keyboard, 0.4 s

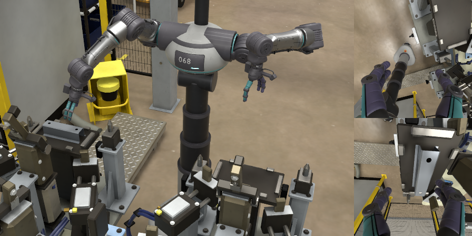R -351 859 1268, -29 95 8, -18 3 -98, 68, tips 0 -40 96, 8 39 97, -8 39 97. L 247 754 1216, 0 100 0, -70 0 -71, 70, tips 0 41 96, 8 -40 97, -8 -40 97. Camera 1931, 0 57 82, 100 -1 0

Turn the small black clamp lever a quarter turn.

R> d7 r7 w77 i1 q13 l7
